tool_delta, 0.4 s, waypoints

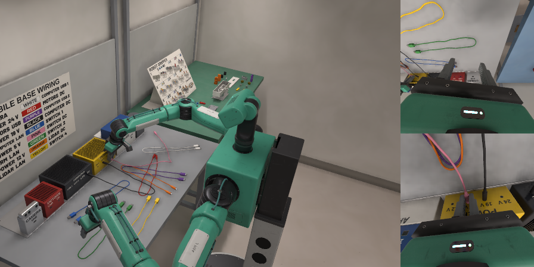R -367 1125 1486, -27 95 12, -38 0 -92, 10. L -300 1005 892, -30 91 27, -67 0 -74, 60. Base. Camera 1178, 5 53 85, 100 -9 0

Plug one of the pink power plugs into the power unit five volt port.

R501500499500501500515 L500500500500500500500 B500500500
